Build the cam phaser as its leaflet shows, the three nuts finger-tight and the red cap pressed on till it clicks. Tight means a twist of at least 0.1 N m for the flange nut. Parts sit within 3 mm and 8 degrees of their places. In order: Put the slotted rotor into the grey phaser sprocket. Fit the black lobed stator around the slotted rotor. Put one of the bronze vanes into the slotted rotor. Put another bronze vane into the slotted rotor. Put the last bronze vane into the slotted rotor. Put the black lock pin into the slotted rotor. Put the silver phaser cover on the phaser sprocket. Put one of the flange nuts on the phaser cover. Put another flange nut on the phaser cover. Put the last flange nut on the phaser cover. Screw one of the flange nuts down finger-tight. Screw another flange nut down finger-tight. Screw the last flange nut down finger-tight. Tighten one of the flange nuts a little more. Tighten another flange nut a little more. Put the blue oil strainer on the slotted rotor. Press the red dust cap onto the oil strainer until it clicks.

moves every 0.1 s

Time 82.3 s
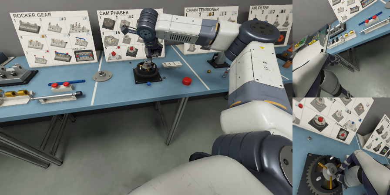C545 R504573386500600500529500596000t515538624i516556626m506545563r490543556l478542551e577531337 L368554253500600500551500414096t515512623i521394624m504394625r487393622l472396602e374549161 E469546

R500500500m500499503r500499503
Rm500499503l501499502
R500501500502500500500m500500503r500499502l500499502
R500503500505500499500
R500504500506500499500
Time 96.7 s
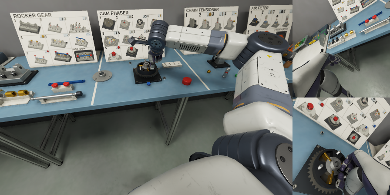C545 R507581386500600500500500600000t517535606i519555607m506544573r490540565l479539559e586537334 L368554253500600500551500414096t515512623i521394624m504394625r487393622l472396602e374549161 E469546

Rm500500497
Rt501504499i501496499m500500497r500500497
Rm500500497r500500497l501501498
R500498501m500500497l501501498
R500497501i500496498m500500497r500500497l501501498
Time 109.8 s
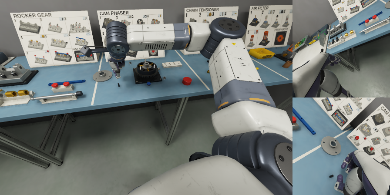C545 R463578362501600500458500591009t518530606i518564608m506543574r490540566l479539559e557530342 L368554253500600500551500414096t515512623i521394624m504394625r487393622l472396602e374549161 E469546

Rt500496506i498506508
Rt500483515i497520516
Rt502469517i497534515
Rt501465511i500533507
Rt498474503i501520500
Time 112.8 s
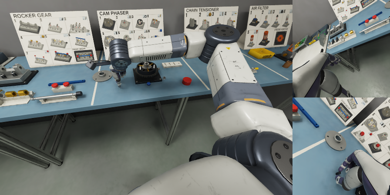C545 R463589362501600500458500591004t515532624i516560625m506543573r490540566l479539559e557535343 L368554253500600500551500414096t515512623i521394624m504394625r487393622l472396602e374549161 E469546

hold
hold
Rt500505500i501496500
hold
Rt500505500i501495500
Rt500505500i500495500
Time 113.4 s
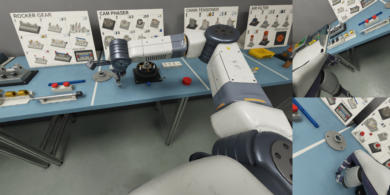C545 R463589362501600500458500591000t515536624i516558625m506543574r490540566l479539560e557535343 L368554253500600500551500414096t515512623i521394624m504394625r487393622l472396602e374549161 E469546

Rt500504500i500496500
Rt500501500i500499500
Rt501505498i501495498m500500499r500500499l500500499
Rt501509496i502491496m500500497r500500497l500500497
R500499500t501510496i502490496l501500497
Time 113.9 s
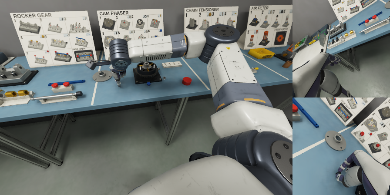C545 R463589362501600500458500591000t515537624i516556625m506543573r490540565l479539559e557535343 L368554253500600500551500414096t515512623i521394624m504394625r487393622l472396602e374549161 E469546

R500493500m500500497r500500497
R500485500t501510497m500500497r500500497l501501497
R500482500m500500497
R500484500m500500497r500500497
R500490500m500500497r500500497l500500498
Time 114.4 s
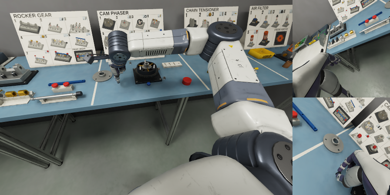C545 R463583362501600500458500591000t515538624i517556625m506544569r490540561l479540555e557533343 L368554253500600500551500414096t515512623i521394624m504394625r487393622l472396602e374549161 E469546

hold
Rm500500497r500501497l500500498
hold
R500499500m500500497l500501498
R500491500m500501498r499501499
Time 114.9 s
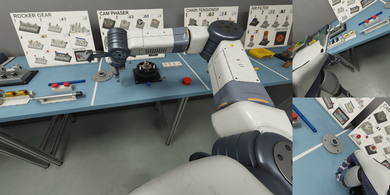C545 R463582362501600500458500591000t515538624i517556625m506544564r491541557l479541552e557532343 L368554253500600500551500414096t515512623i521394624m504394625r487393622l472396602e374549161 E469546

R501480501500501500500e500489497
R505469503501507500500e500483495
R512464507501513500500t502509497m500501499r500501499l500501500e501481494
R524472514501516500500e511487494
R537484522501517500500e522494494
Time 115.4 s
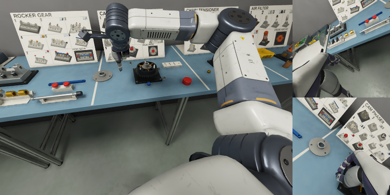C545 R470567366500600501475499597000t515538624i517556625m506545563r490542556l478542551e559525340 L368554253500600500551500414096t515512623i521394624m504394625r487393622l472396602e374549161 E469546

R544495525501516500500
R545498526502516500500
R545500526502517500500
R543500526501517500500
R540501523501516500500e519504494
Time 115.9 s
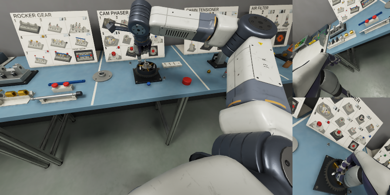C545 R493566380500600503505497600000t515538624i517556625m506545563r490542556l478542551e573528337 L368554253500600500551500414096t515512623i521394624m504394625r487393622l472396602e374549161 E469546

R536504521502516500500e515503495
R527508516502516500500e508504498
R519513511501516500500e502505501
R510515506501512500500e498504502
R504513502501508500500
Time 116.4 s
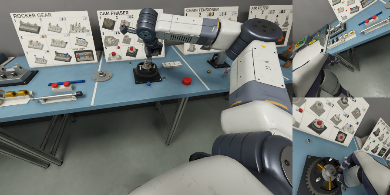C545 R504572386501600505530495595000t515538624i517556625m506545563r490542556l478542551e577530336 L368554253500600500551500414096t515512623i521394624m504394625r487393622l472396602e374549161 E469546

R500508500
hold
Rt503510497r500501500
hold
hold
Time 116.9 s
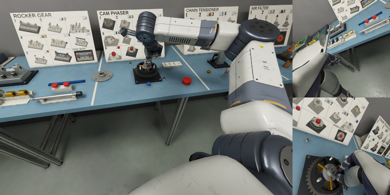C545 R504573386501600506532494595000t516538624i517556625m506545563r490543556l478542551e576531337 L368554253500600500551500414096t515512623i521394624m504394625r487393622l472396602e374549161 E469546

R500501500
R500502500
R500503500
R500503500
R500503500
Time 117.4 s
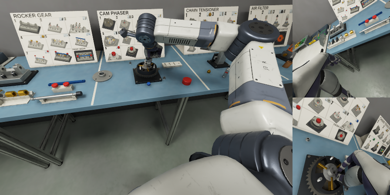C545 R504574386501600506532494595000t516538624i517556625m506545563r490543556l478542551e576531337 L368554253500600500551500414096t515512623i521394624m504394625r487393622l472396602e374549161 E469546

R500503500
R500503500
R500503500
R500503500
R500503500
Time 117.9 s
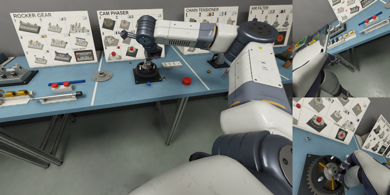C545 R504576386501600506532494595000t516538624i517556625m506545563r490543556l478542551e577532337 L368554253500600500551500414096t515512623i521394624m504394625r487393622l472396602e374549161 E469546

hold
hold
hold
Rt501505499i500495499
Rt499500500i500499500
Rt500498500i500502500
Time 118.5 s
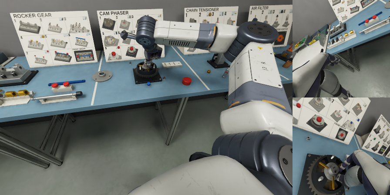C545 R504576386501600506532494595000t515537624i517557626m506545562r490543556l478542551e577532337 L368554253500600500551500414096t515512623i521394624m504394625r487393622l472396602e374549161 E469546

Rt500496500i500504500
Rt500494500i499506500m500500502r500499502l500499501
Ri499505500m500497504r500500504l500500503
Ri499503500m500498508r500499504l500499504
Rm500499504l501497504
